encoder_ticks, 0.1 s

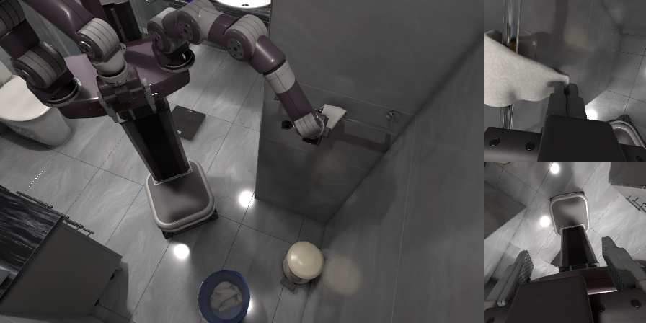R joints -42 -6 22 109 0 55 42, 287 16 1346, 0 0 -100, 0 -100 0, 94. L joints 30 58 14 65 -50 50 46, 449 568 1144, -23 55 -80, 58 -59 -57, 6. Torso joints 973. Camera 878 92 1950, -46 19 -87, 39 92 0
1569,1985,2293,3289,2047,2673,2527,94,2392,2704,2208,2785,1479,2621,2567,6,973

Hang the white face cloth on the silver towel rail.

1570,1985,2293,3289,2047,2673,2527,94,2410,2722,2223,2779,1449,2595,2591,5,973
